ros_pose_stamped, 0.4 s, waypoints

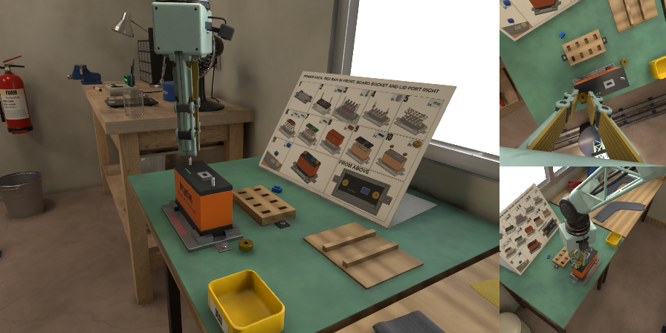R 818 -130 149, 0 0 -100, -50 -86 0, 24. Camera 620 -736 325, 46 82 -34, 88 -48 2
pose: {position: {x: 0.8182, y: -0.1299, z: 0.1487}, orientation: {x: -0.965, y: 0.261, z: 0.001, w: 0.002}}
gripper: {position: 0.0236}

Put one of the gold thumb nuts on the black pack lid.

pose: {position: {x: 0.8189, y: -0.1295, z: 0.1433}, orientation: {x: -0.965, y: 0.261, z: 0.001, w: 0.002}}
gripper: {position: 0.0140}
